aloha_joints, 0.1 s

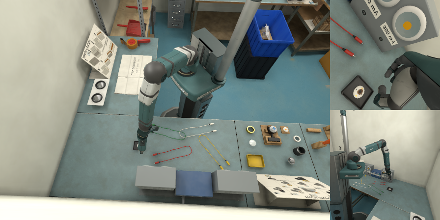R joints -24 58 108 -12 -38, 520 192 127, 8 -37 -92, 56 78 -27, 12, tips 17 28 106, 17 66 108, 6 43 74. Torso joints 859. Base. Camera 563 559 1267, -25 -40 -88, -85 52 1
[-0.413, 1.013, 1.884, -0.202, -0.669, 0.13, 0.017, 0.028, 0.106, 0.017, 0.066, 0.108, 0.006, 0.043, 0.074, 0.859, 0.000, 0.000, 0.000]

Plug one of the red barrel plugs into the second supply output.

[-0.525, 1.120, 1.896, -0.458, -0.741, 0.12, 0.017, 0.028, 0.107, 0.017, 0.066, 0.108, 0.006, 0.043, 0.074, 0.859, 0.000, 0.000, 0.001]
